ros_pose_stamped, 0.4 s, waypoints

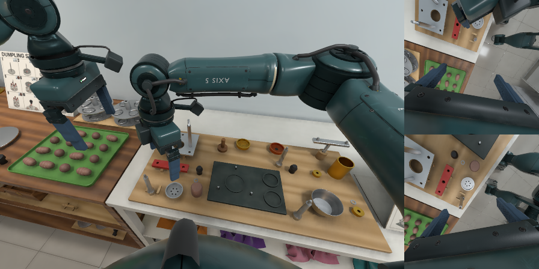R 386 65 210, -6 6 -100, -87 -49 2, 110. L 418 201 303, 1 0 -100, -99 17 -1, 110. Base. Camera 112 -7 539, 73 -7 -68, -9 -100 0
right_pose: {position: {x: 0.3856, y: 0.0654, z: 0.2098}, orientation: {x: -0.862, y: 0.506, z: 0.040, w: 0.013}}
right_gripper: {position: 0.1100}
left_pose: {position: {x: 0.4179, y: 0.2010, z: 0.3026}, orientation: {x: -0.644, y: 0.765, z: -0.003, w: 0.003}}
left_gripper: {position: 0.1100}
base: {forward: 0.0000, left: 0.0000, turn_left: 0.000}

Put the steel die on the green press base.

right_pose: {position: {x: 0.3929, y: 0.0588, z: 0.2099}, orientation: {x: -0.862, y: 0.506, z: 0.004, w: -0.005}}
left_pose: {position: {x: 0.4178, y: 0.2004, z: 0.3023}, orientation: {x: -0.646, y: 0.764, z: -0.002, w: 0.004}}
base: {forward: -0.0005, left: 0.0004, turn_left: 0.000}
